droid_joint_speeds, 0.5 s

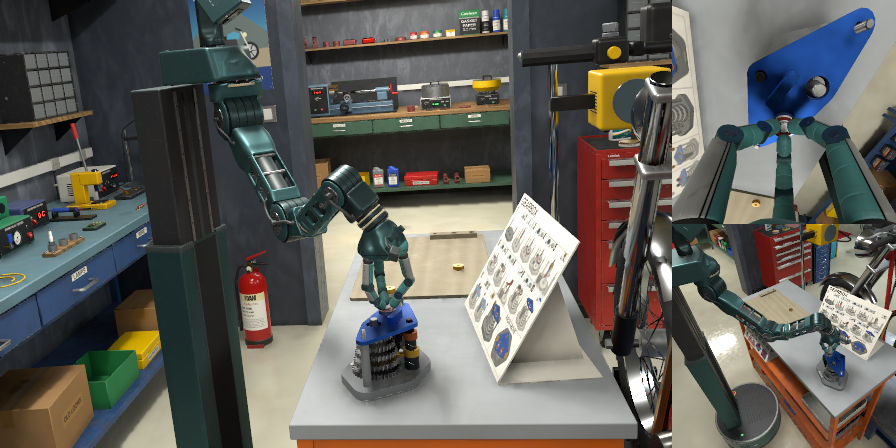R joints 40 45 77 25 -90 146, 540 -321 140, 0 0 -100, -100 -3 0, 11, tips 0 -14 152, 12 7 152, -12 7 152. Torso joints 725. Base. Camera 972 -1595 633, -37 90 -24, 93 36 -9

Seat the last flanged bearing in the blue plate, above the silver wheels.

[0.00, 0.00, 0.02, 0.00, -0.02, 0.01, 0.71, 0.000, -0.030, 0.000, 0.025, 0.014, -0.001, -0.026, 0.016, -0.001, 0.000, 0.000, 0.000, 0.000]
